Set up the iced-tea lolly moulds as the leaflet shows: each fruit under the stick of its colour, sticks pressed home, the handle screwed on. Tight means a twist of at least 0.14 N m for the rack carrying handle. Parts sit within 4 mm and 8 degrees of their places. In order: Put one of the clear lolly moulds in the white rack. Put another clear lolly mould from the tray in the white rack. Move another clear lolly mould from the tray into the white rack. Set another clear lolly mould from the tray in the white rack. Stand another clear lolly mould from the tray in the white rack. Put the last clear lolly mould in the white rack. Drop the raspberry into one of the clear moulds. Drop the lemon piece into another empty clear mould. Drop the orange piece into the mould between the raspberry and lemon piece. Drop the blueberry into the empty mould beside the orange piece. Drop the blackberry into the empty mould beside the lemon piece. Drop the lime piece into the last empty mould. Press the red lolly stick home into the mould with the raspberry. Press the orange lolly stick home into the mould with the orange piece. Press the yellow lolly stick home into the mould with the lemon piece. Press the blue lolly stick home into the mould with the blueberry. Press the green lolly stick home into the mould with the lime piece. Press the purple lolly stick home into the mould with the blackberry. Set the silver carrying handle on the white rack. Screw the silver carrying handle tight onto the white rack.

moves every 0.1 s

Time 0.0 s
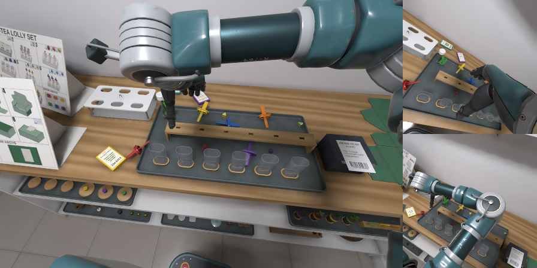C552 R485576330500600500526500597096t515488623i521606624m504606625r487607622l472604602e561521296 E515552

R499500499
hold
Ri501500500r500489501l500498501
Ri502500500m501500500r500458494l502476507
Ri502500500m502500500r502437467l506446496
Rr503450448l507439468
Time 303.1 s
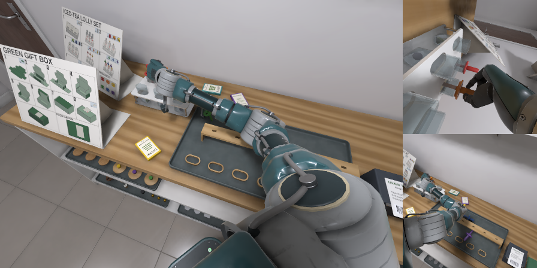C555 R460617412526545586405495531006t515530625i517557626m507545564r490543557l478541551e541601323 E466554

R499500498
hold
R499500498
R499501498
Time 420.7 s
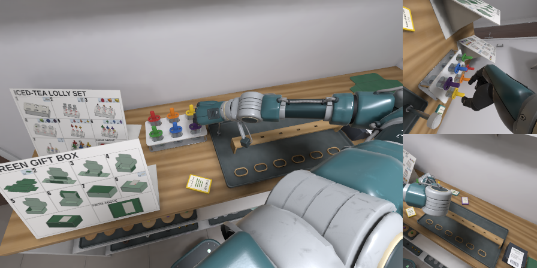C555 R501627359485573567403500478022t515521624i515573626m506544574r490540566l479540559e600560302 E466554

R508493507486501497500e497490505
R511496509485500496500e497494505
R512496510485500497500
R513497509484500497500
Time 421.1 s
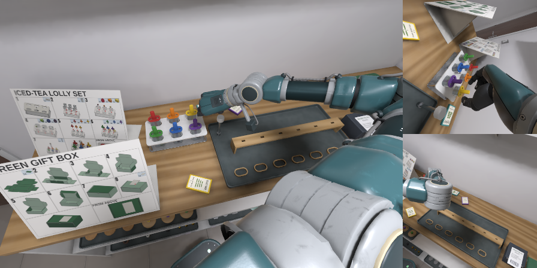C555 R506626363489587547402500478022t515521624i515573626m506544574r490540566l479540559e597554306 E466554

R514497509483500496500e492486511
R514496509483500496500e490485513
R514497509484500496500e488485514
R514499509484500496500e485483516
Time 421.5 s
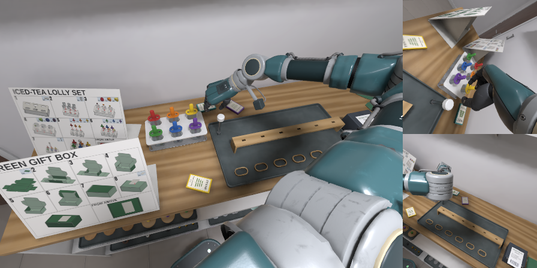C555 R511624367494596528402500478022t515521624i515573626m506544574r490540566l479540559e594548310 E466554

R514505510484500496500
R513512512484501496500
R511515512486501497500
R508514509489500498500
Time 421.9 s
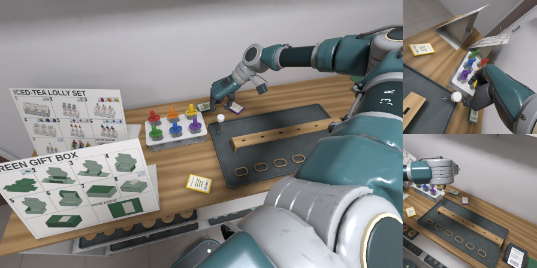C555 R517629371499600506402500478022t515521624i515573626m506544574r490540566l479540559e584543319 E466554

R505510504494500499500
R502504500498500499500
hold
hold
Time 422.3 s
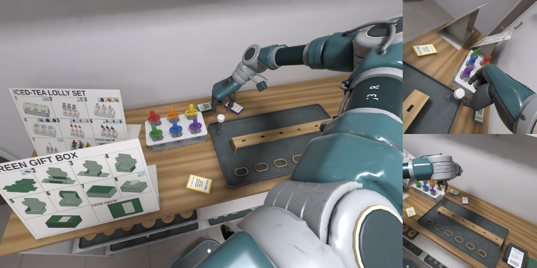C555 R519631372500600500402500478022t515521624i515573626m506544574r490540566l479540559e581543322 E466554

hold
Rt500499500i500501500m500500501
Rt500492501i501509501m499501509
Rt500480501i502520501m498514535
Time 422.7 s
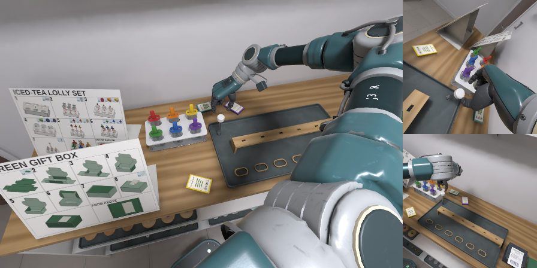C555 R519631372500600500402500478030t515517625i515579627m506544580r490540566l479540559e580543322 E466554

R500499498t500474500i505526499m499536547
Rt500476498i507522498m499557538
Rt500485497i506513498m502548516
Ri504506499m502526502
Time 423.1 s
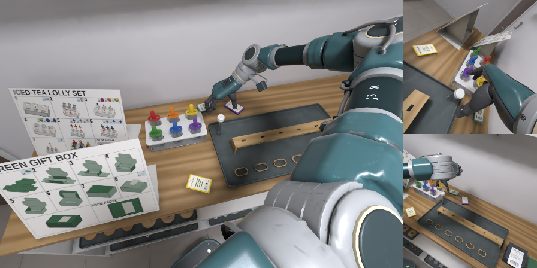C555 R519631372500600500402500478096t515490624i523605624m506600626r490540566l479540559e580543322 E466554

Rm501510499
hold
hold
Rm500501500
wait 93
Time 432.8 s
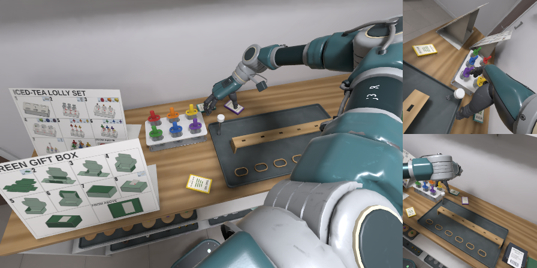C555 R519631372500600500402500478096t515488623i524606624m506606625r490540566l479540559e580543322 E466554

R514493502501502499500t500504501i500496501m500499500
R528488505503505498500t500511501i500490501m500493500
R534487506503506498500t500516501i500485501m500488500
R532489504502505498500t500514500i500488500m500488500
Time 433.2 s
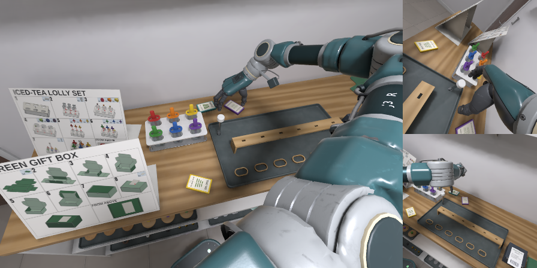C555 R529627375502600503401502484078t515501624i524593626m506597625r490540566l479540559e587544317 E466554

R529491502502505498500t500512500i500489500m500488500
R526494499501504498500i500495500m500488500
R522496497500504499500t500506500i500495500m500490500
R519498496500504500500i500495500m500495500
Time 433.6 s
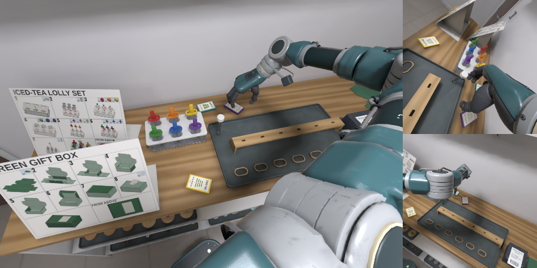C555 R540625376504600504401504491058t515511624i524584625m506583625r490540566l479540559e594549310 E466554

R514500495500503500500t500503500i500499500m501500500
R511502494499503500500t500508500i500497500m500497500r500500499l500500499
R506504494499502501500t500502500i500499500m500498500r501500500l500499500
R503505494499501501500t500498500
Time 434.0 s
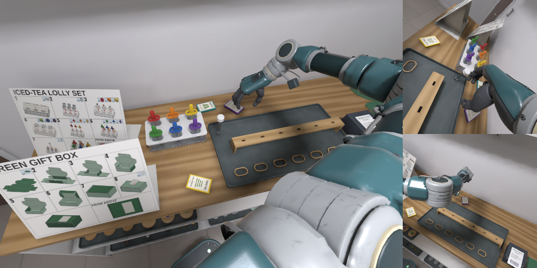C555 R544627374502600503400503494050t515516624i523581625m506581625r490540566l479539559e597554306 E466554

R499506493499501501500r500500501l500500501
R496507493498500501500
R492508494498499502500
R488508495
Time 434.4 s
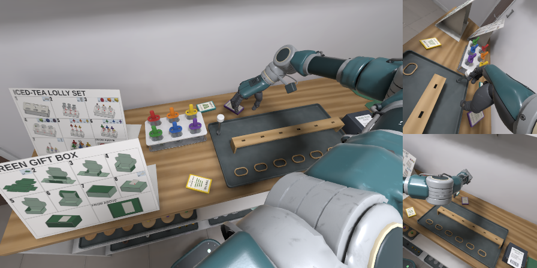C555 R541630372500600501400501494054t515512624i523581625m506581625r490540566l479539560e596553307 E466554

R484507496499498501500
R481506496499497501500
R478504497499496501500
R475503497500495501500
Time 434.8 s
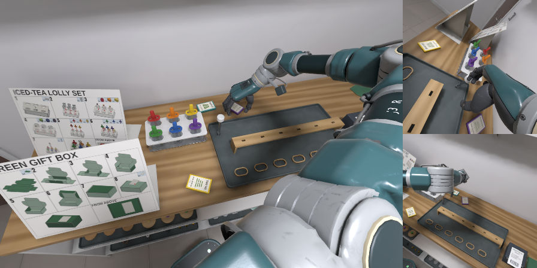C555 R533633372500600499401499489054t515512624i523581625m506581625r490540566l479539560e591547313 E466554

R474501498500495501500
R473499498500494500500
R471496499501494500500
R471494500502494499500
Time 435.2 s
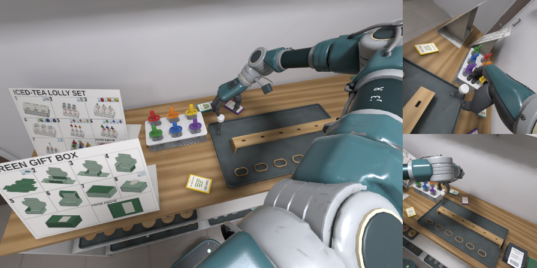C555 R522633372499600500402499481054t515512624i523581625m506581625r490540566l479539560e583543320 E466554

R481495499
hold
R500498498
hold
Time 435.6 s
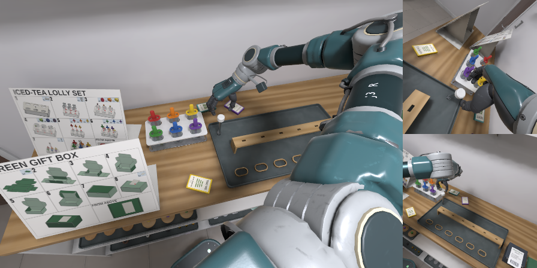C555 R519632372500600500402500479054t515512624i523581625m506581625r490540566l479539560e580541322 E466554

hold
R499499498500499500500
R499501498t500501500
R500504499t500506500i500497500m500497500r500500499l500500499
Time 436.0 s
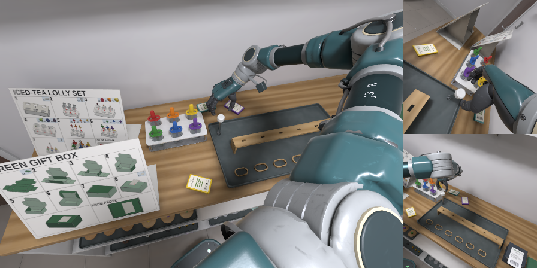C555 R519632372500600500403500478053t515513624i523581625m506581625r490540566l479539560e579541322 E466554

R501508499t500503500i500498500m500498500l501500500
R501511499t500503500
R500513499t501509499i500495499m500495499r500500498l500500499e492503506
R499513499t500502500i500499500m500499500r500500501l499500500e488499508
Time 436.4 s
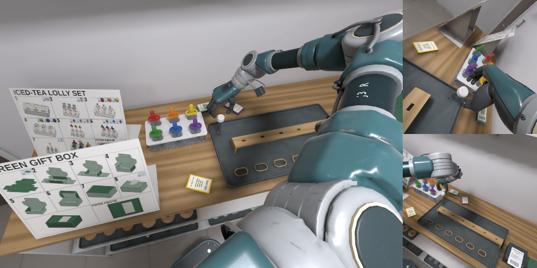C555 R519638373500600500402500478042t515520624i523577625m506577625r490540565l479539559e577543324 E466554

R499511498t500507499i500496499m500496499r500500499l500500499e487497508
R499509498t500495500i500501500m500501500r500500501l500500501e489497507
R500506498
R500503498t500495501
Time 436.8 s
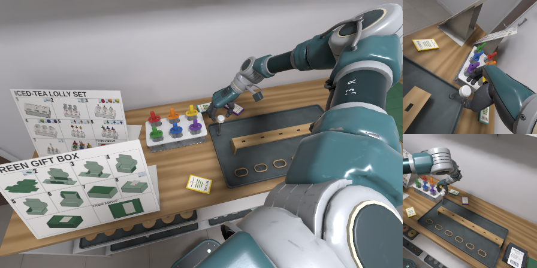C555 R519643372500600500402500478045t515517624i523577625m506577625r490540566l478539560e573542327 E466554

hold
hold
hold
hold
R500499497500503500500
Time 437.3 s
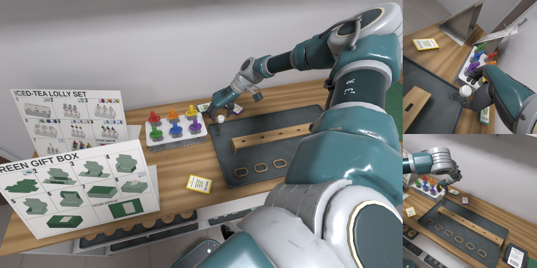C555 R519643373500600500402500478046t515516625i523577625m506577625r490540566l478539560e572542327 E466554

R501500497500506500500e508505495
R501501497500509500500e512507493
R501501498501511500500
R501500498501512500500
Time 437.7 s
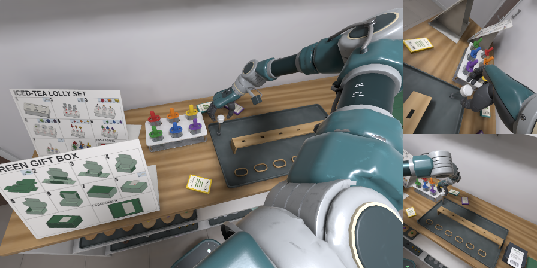C555 R519643372500600501400500492046t515516625i523577625m506577625r490540566l478539560e576543325 E466554

R500501499500512500500
R500501498500512500500
R500501498500512500500
R501501498500512500500e510504493
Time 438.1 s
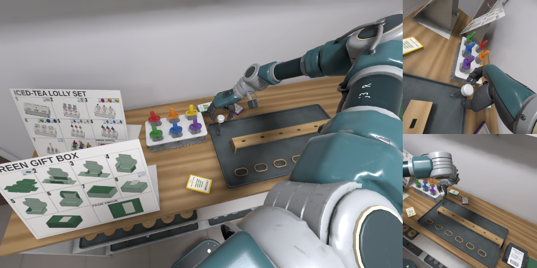C555 R519644372500600500400500509046t515516625i523577625m506577625r490540566l478539560e579542323 E466554

R501500498500512501500e509504494
R501500498501512500500e507501495
R500500498501512500500e505500496
R499500498500509500500e505502496
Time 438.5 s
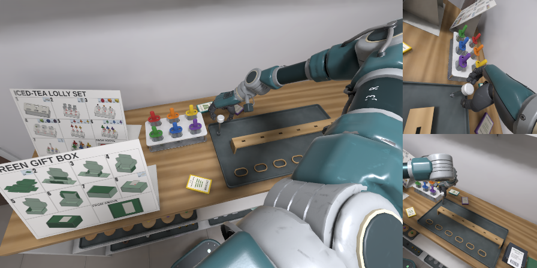C555 R520644372500600500404500526046t515516625i523577625m506577625r490540566l478539560e582542320 E466554

R499499498500506500500e504503497
hold
R500499498500501500500
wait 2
R499499497
